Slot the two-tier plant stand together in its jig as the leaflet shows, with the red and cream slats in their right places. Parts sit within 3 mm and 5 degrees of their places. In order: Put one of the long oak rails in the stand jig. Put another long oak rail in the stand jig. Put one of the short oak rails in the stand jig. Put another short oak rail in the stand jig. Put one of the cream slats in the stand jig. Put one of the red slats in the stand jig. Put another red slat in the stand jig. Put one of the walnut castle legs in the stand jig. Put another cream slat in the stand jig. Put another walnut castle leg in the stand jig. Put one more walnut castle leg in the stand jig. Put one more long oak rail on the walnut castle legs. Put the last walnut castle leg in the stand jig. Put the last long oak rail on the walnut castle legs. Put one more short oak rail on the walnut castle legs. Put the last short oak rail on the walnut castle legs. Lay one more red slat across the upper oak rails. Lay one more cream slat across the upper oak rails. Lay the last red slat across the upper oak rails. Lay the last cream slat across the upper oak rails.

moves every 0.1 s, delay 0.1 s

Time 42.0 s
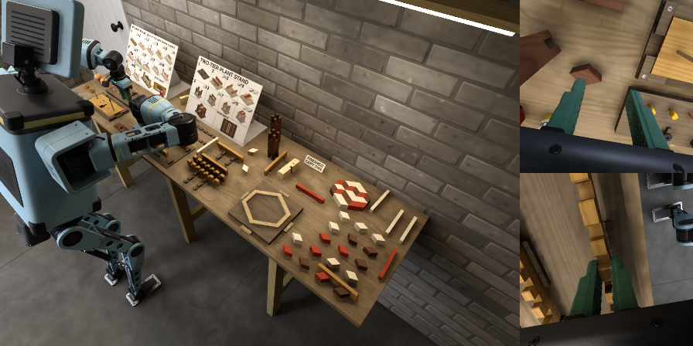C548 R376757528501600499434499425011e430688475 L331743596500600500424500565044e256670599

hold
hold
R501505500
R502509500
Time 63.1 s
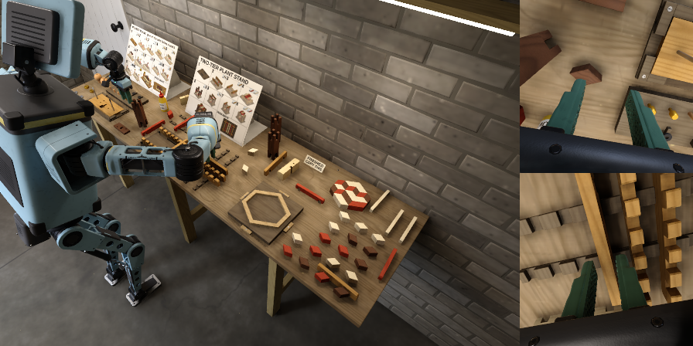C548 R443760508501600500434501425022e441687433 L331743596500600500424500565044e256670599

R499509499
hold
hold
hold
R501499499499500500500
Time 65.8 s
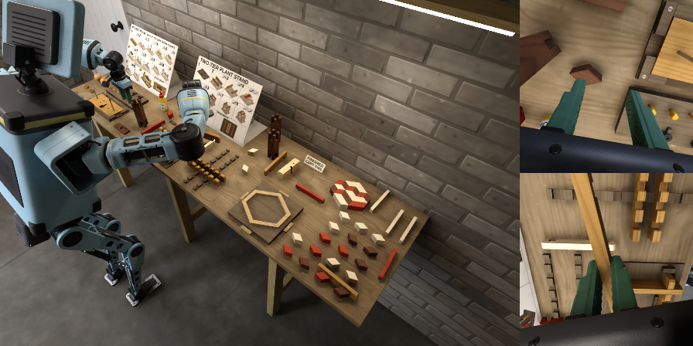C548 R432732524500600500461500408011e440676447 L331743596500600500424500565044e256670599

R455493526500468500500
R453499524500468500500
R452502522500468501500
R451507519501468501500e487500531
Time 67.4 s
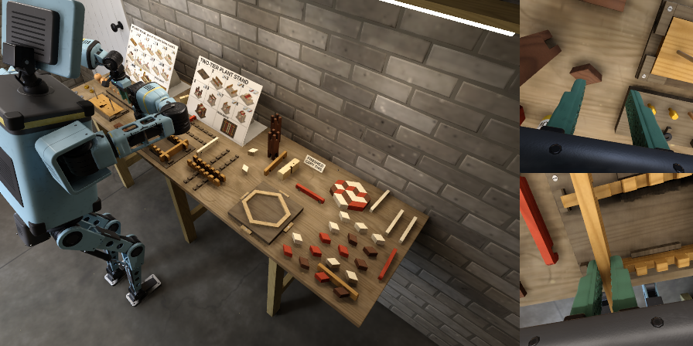C548 R370751545500600501575501434011e422687488 L331743596500600500424500565044e256670599

hold
R497504501
R495509501
R495515500
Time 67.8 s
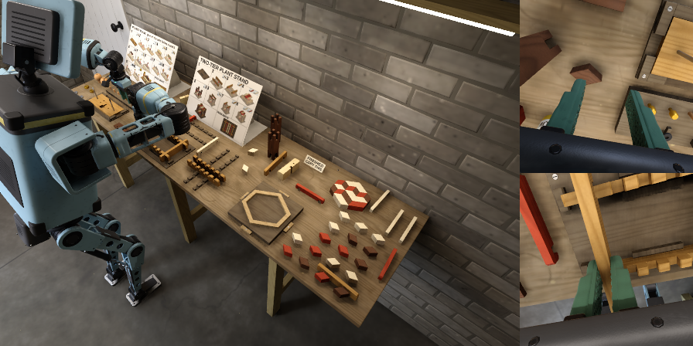C548 R369752545499600501575501434011e421687488 L331743596500600500424500565044e256670599

R498516500
R500511500
hold
R500500500
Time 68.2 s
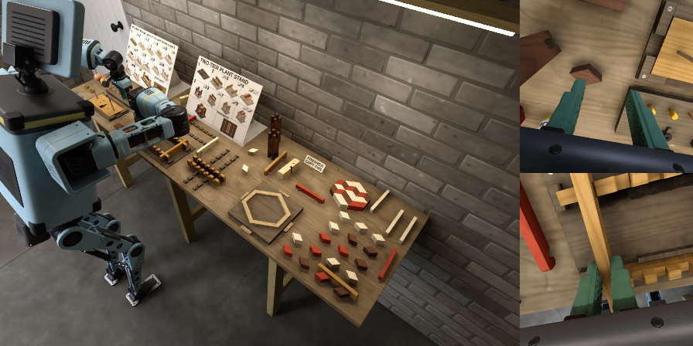C548 R368757545500600501575501434011e420690489 L331743596500600500424500565044e256670599

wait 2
R500502500
R500505500
R500508500
R500511501
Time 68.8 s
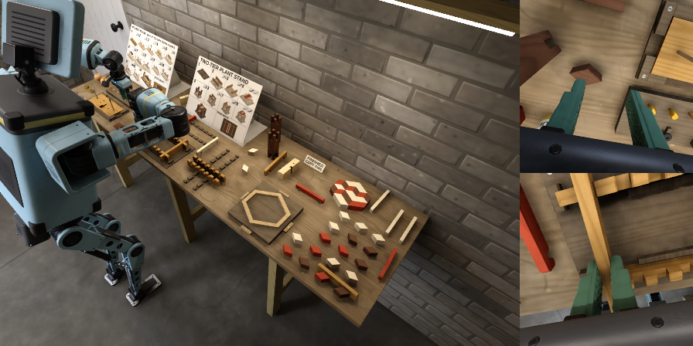C548 R368758545500600501575501434011e420691489 L331743596500600500424500565044e256670599

R500512500
R500511500
R500506500
hold
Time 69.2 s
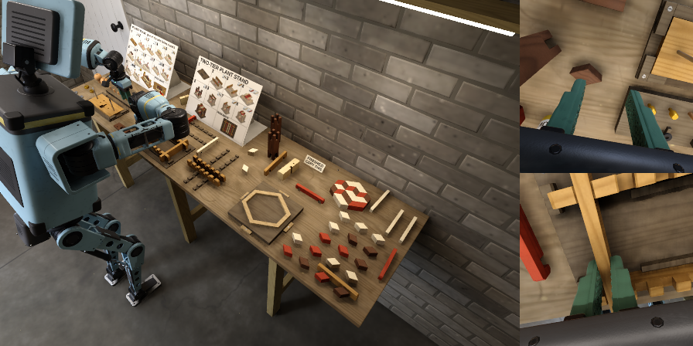C548 R368762545500600501575501434011e420693489 L331743596500600500424500565044e256670599

hold
hold
R499502500500500500514
R499501501500500500511
R499500501
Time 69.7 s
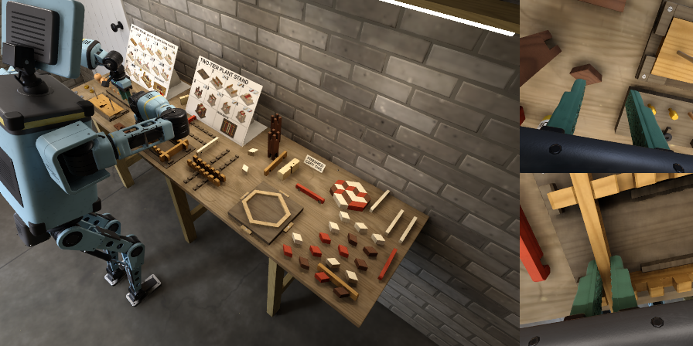C548 R368762545500600500575501434015e420693489 L331743596500600500424500565044e256670599

R500496500
R500485500
R502474500
R515471498
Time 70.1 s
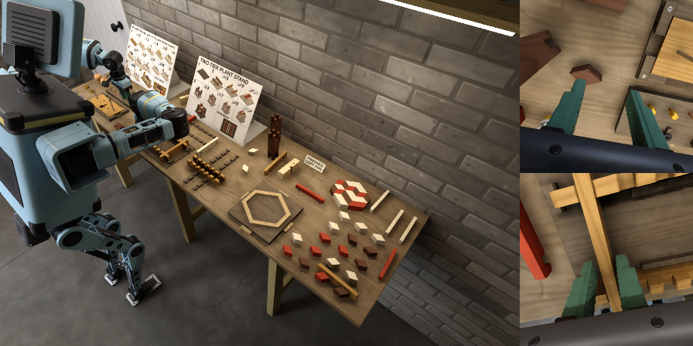C548 R368760546500600501575501434022e420692489 L331743596500600500424500565044e256670599

R529476494
R543486491e520487475
R550495490
R552499489499499500500
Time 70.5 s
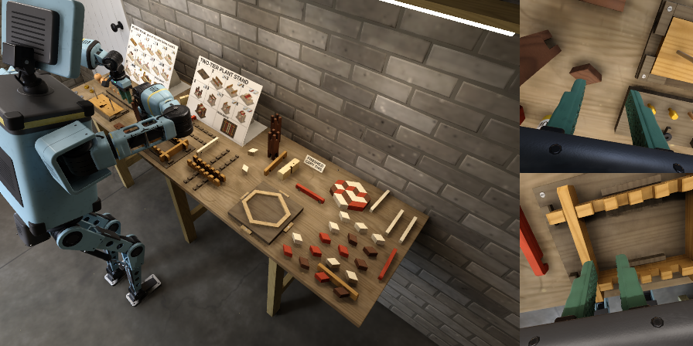C548 R379750544500600501575501434022e426686482 L331743596500600500424500565044e256670599

R552500488
R553499488
R553498488
R551495488
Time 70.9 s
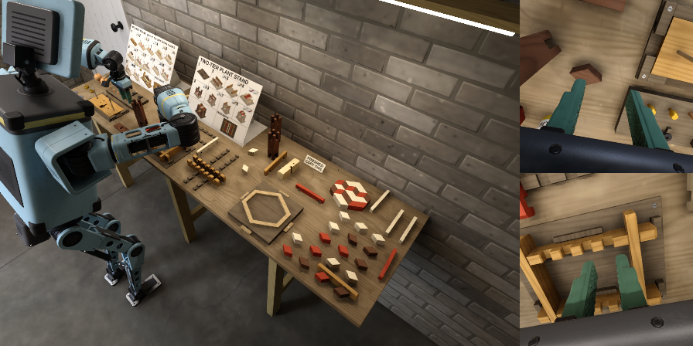C548 R402750539499600500576500435022e434685469 L331743596500600500424500565044e256670599

R548492488
R543491489
R537493490
R527501492
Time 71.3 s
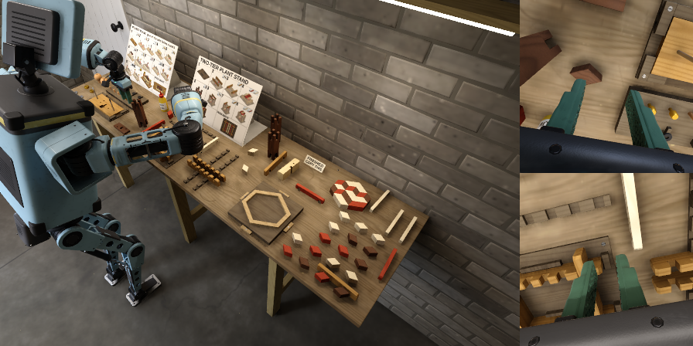C548 R422747534499600500576500435022e438684458 L331743596500600500424500565044e256670599

R518507494
R508507497e500499498
hold
R500500501
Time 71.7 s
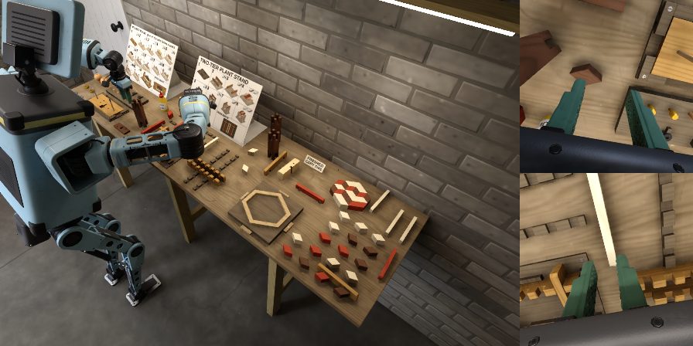C548 R431748531499600500576500435022e439684455 L331743596500600500424500565044e256670599

hold
R501501501
R503509503
R505518505
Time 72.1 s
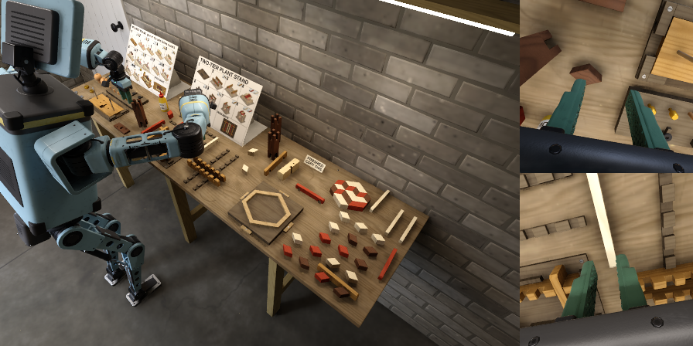C548 R431748531500600500576500435022e439683455 L331743596500600500424500565044e256670599

R506525505500501499500
R505526505
R504525502
R503523501500500500500
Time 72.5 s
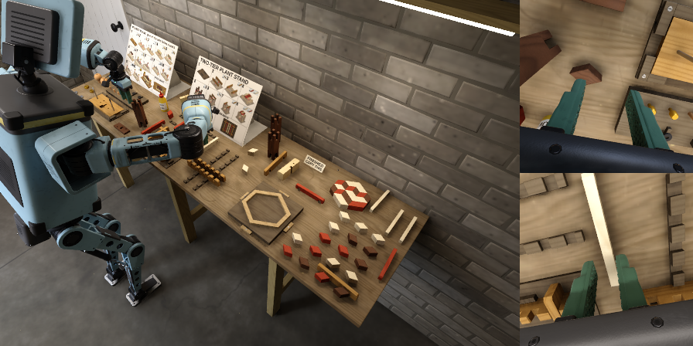C548 R433758533500600500575499434022e438688458 L331743596500600500424500565044e256670599

R502518500
R501513500
hold
R500502499
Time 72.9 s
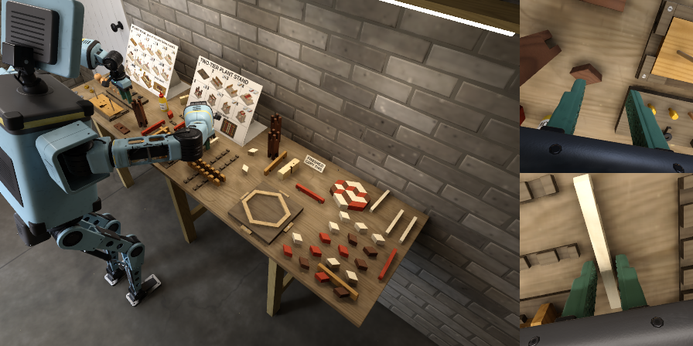C548 R434766533500600500575499434022e437692459 L331743596500600500424500565044e256669599

hold
R500500500
R500500500500500500478
hold
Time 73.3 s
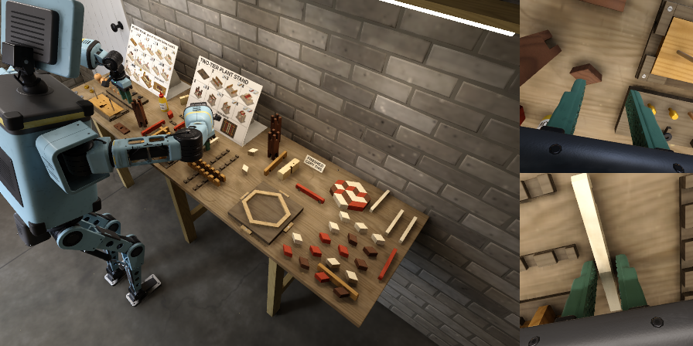C548 R434766533500600500575499434021e437692459 L331743596500600500424500565044e256669599

R500500500
hold
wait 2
R501488501
R500474502
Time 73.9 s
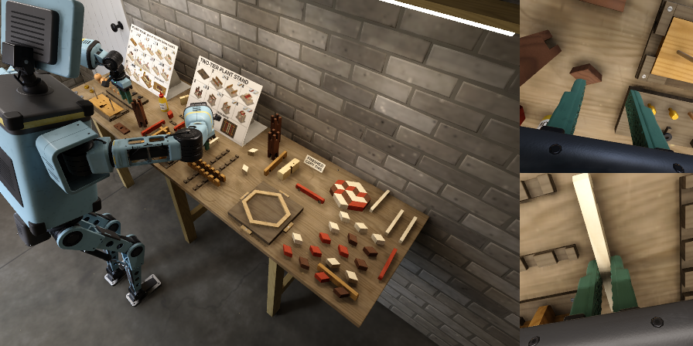C548 R434766533500600500575499434011e437692459 L331743596500600500424500565044e256670599

R492463506
R481461510
R467467513
R456477513e495487517
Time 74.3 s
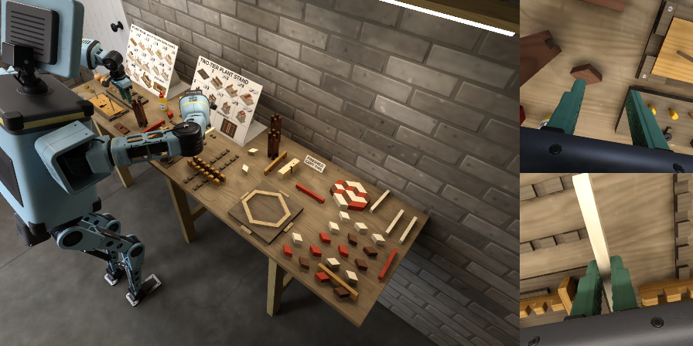C548 R429751536501600500575500434011e437686460 L331743596500600500424500565044e256669599

R449486508e495490516
R448490500
R449494490
R452499482
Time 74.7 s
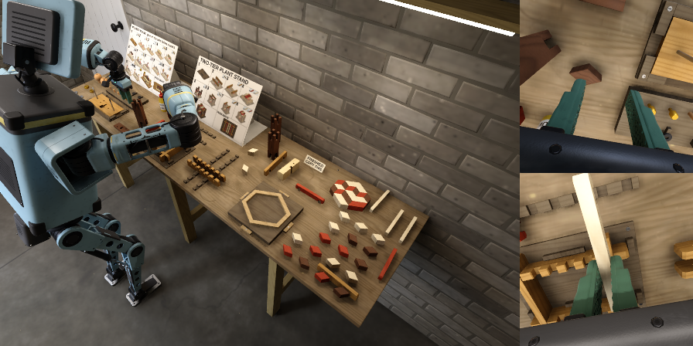C548 R407745538501600500575499434011e435682466 L331743596500600500424500565044e256670599

R460506478500500501500
R470511478
R482516483
R490518489
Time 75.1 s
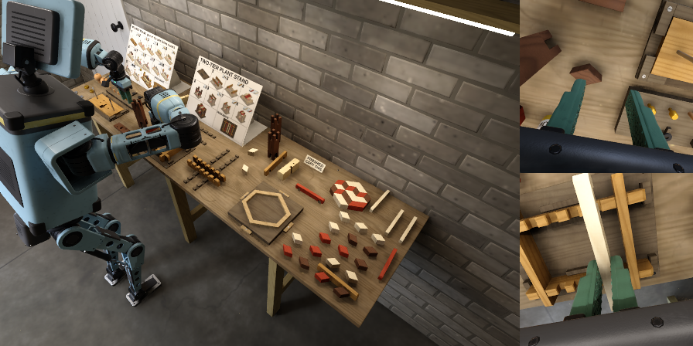C548 R392748529501600500575500434011e435683466 L331743596500600500424500565044e256670599

R496512495
R499505499
hold
R500500500
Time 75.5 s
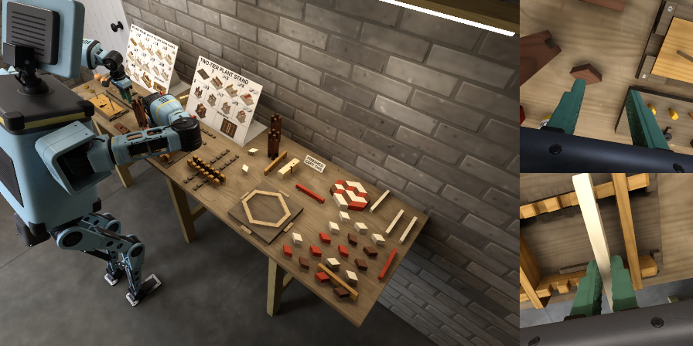C548 R390752527500600500575500434011e435686466 L331743596500600500424500565044e256670599

R500501500
R500507501
R500513502
R500515502
R500513501
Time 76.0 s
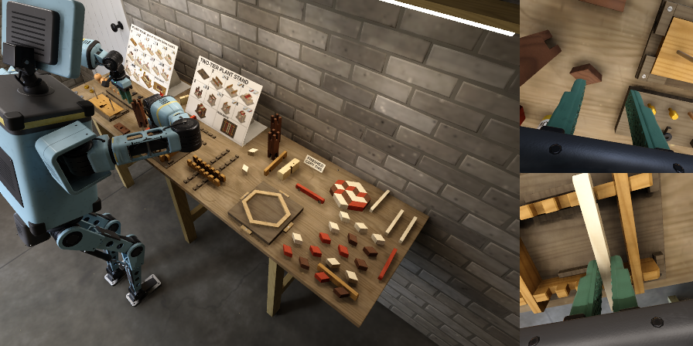C548 R390755528500600500575500434011e435688466 L331743596500600500424500565044e256670599

R500508500e500500500
hold
hold
hold
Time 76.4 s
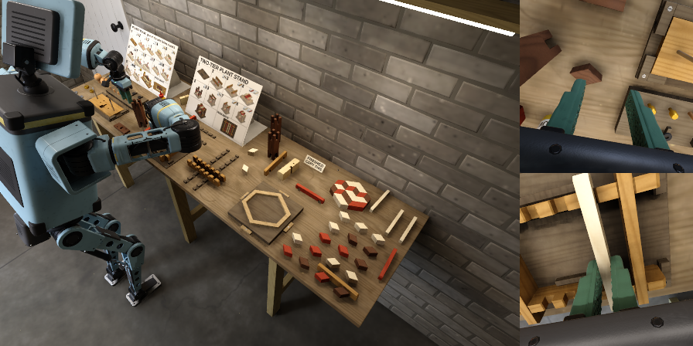C548 R390758528500600500575500434011e435688467 L331743596500600500424500565044e256670599

R500501500500499500500
R500503500
R500506499
R500509499
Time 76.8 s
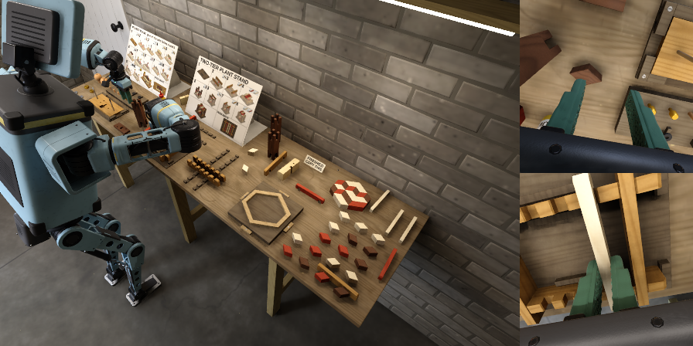C548 R390759528500600500576500435011e434689467 L331743596500600500424500565044e256670599

R500513500
R500512501
hold
hold
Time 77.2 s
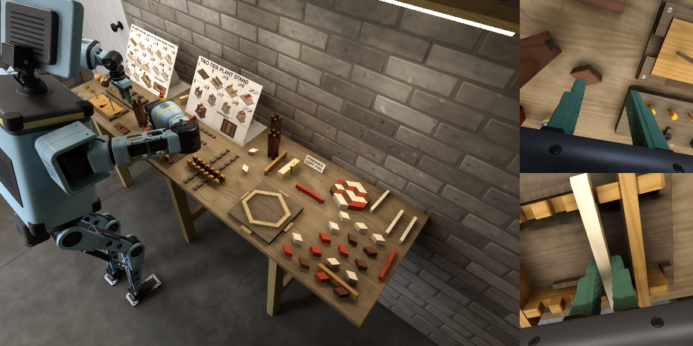C548 R390761528500600500576500435012e434690467 L331743596500600500424500565044e256670599

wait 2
R501506501
R501504500
R501503500499500501500
R501502500498500502500
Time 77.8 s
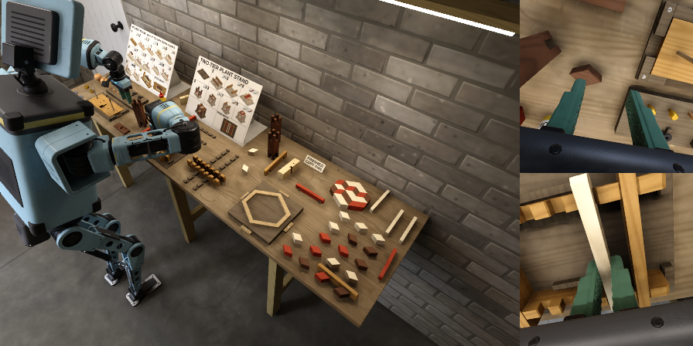C548 R390761528500600500576500435011e434690467 L331743596500600500424500565044e256670599

R501500500498500502500
R501499500497500502500
R501498501497500502500
R501497501497500503500
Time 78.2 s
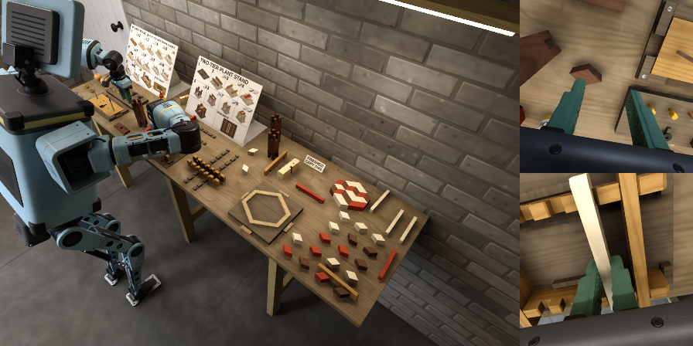C548 R390761528497600497576500435011e434690467 L331743596500600500424500565044e256670599

R501497501497500503500
R501497500497501502500
R500497500
hold
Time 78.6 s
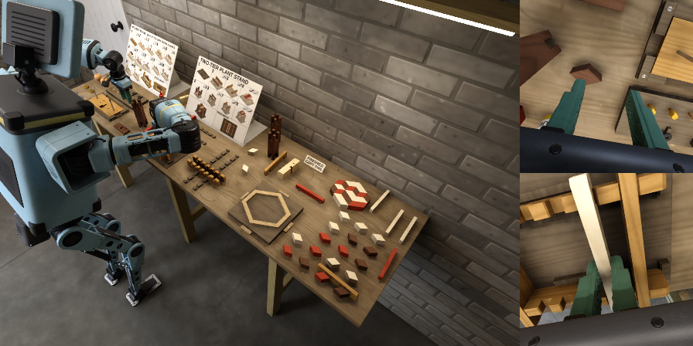C548 R390760528493600493576500435011e434690468 L331743596500600500424500565044e256670599

hold
R500500500
hold
R500502499
R500503499
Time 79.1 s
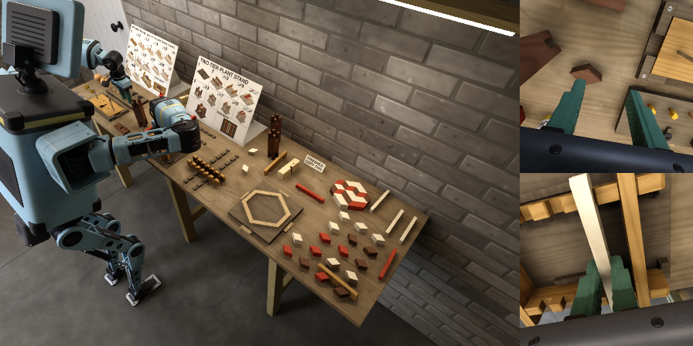C548 R390760528494600493576500435011e434690468 L331743596500600500424500565044e256670599

R500506499
R500508499
R500509499
R500509499
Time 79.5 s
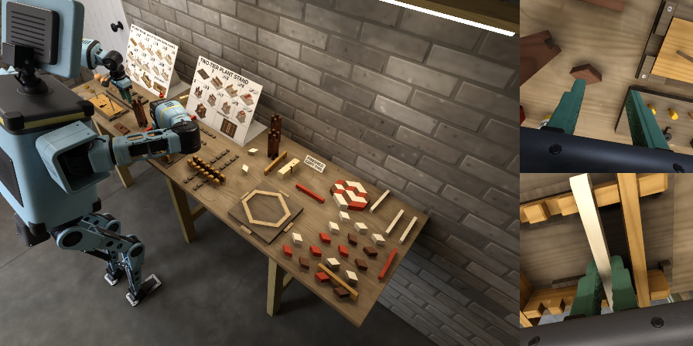C548 R390762528493599492576500434011e434691468 L331743596500600500424500565044e256670599

R500508499
hold
hold
R500503499500500500514
R500502499500500500506
